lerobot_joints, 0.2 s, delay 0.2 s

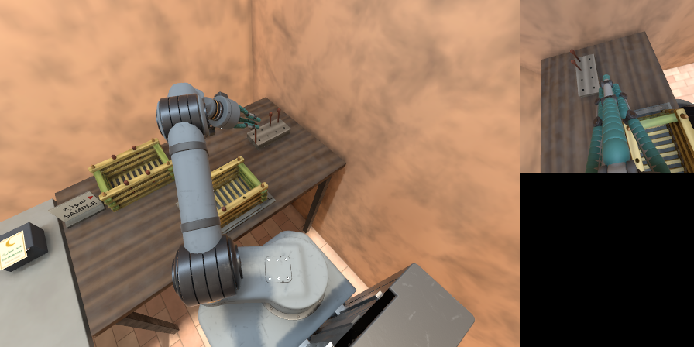R joints -56 79 57 70 -80 60 64, 577 -278 232, 0 -76 -65, -88 -31 37, 18. Torso joints 853. Base. Camera -1 125 858, 48 -35 -80, -59 -80 0
{"j1.pos": -55.7, "j2.pos": 78.8, "j3.pos": 57.0, "j4.pos": 70.2, "j5.pos": -79.9, "j6.pos": 59.6, "j7.pos": 64.1, "grip.pos": 14, "t1.pos": 852.7, "forward.pos": 0.0, "left.pos": 0.0, "turn_left.pos": 0.0}

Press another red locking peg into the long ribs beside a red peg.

{"j1.pos": -65.0, "j2.pos": 81.4, "j3.pos": 52.4, "j4.pos": 78.3, "j5.pos": -78.4, "j6.pos": 75.1, "j7.pos": 71.5, "grip.pos": 0, "t1.pos": 852.7, "forward.pos": 0.0, "left.pos": 0.2, "turn_left.pos": 0.0}
